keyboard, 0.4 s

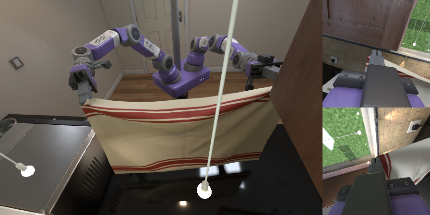R -269 279 359, 28 21 -94, -6 98 20, 2. L 318 284 382, 8 -24 -97, -100 -3 -7, 2. Camera 754, -9 68 73, 99 13 0

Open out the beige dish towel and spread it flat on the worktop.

R> z2 L> z2
